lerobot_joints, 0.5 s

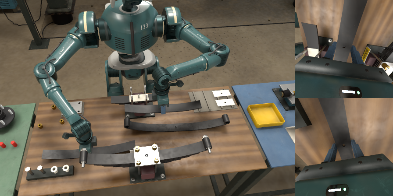R joints 83 36 -101 71 -90 73 -55, 556 -249 12, 0 0 -100, -100 0 0, 45. L joints 92 31 -89 103 -90 96 -22, 442 111 157, 1 9 -100, 100 -5 0, 45. Torso joints 418. Base. Camera 1069 -47 1004, -63 9 -77, 12 99 1
{"right_j1.pos": 82.7, "right_j2.pos": 36.5, "right_j3.pos": -101.2, "right_j4.pos": 70.7, "right_j5.pos": -90.3, "right_j6.pos": 73.3, "right_j7.pos": -55.1, "right_grip.pos": 41, "left_j1.pos": 92.4, "left_j2.pos": 31.0, "left_j3.pos": -89.1, "left_j4.pos": 102.5, "left_j5.pos": -89.6, "left_j6.pos": 96.2, "left_j7.pos": -21.6, "left_grip.pos": 41, "t1.pos": 417.9, "forward.pos": 0.0, "left.pos": 0.0, "turn_left.pos": 0.0}

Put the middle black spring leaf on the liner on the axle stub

{"right_j1.pos": 82.7, "right_j2.pos": 36.5, "right_j3.pos": -101.2, "right_j4.pos": 70.7, "right_j5.pos": -90.3, "right_j6.pos": 73.3, "right_j7.pos": -55.1, "right_grip.pos": 32, "left_j1.pos": 96.1, "left_j2.pos": 19.9, "left_j3.pos": -84.6, "left_j4.pos": 112.6, "left_j5.pos": -81.8, "left_j6.pos": 99.2, "left_j7.pos": 2.0, "left_grip.pos": 32, "t1.pos": 418.0, "forward.pos": -0.1, "left.pos": -0.1, "turn_left.pos": 0.0}
